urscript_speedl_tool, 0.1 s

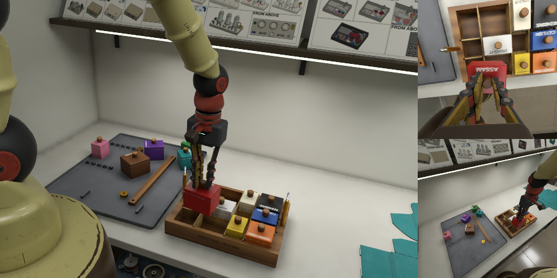R 15 496 743, -1 100 1, 91 1 -41, 18. Base. Camera 1545, 3 45 89, 100 -6 0

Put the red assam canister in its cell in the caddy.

speedl(in_tool([0.006, 0.109, 0.111, 0.02, 0.03, -0.33]), a=5)
rq_move(254)
set_base([0.000, 0.000, 0.00])
